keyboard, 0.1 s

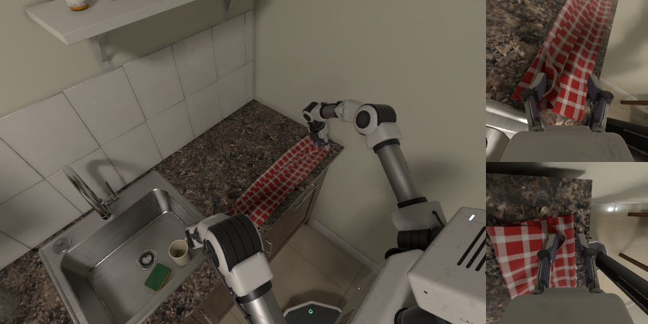R 359 881 837, 38 92 -4, 68 -31 -66, 35. L -53 868 459, 51 61 61, 86 -35 -37, 71. Camera 1835, -3 76 64, 100 3 0

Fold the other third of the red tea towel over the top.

R> a2 w2 x10 L> a1 r1 s3 e1 x2
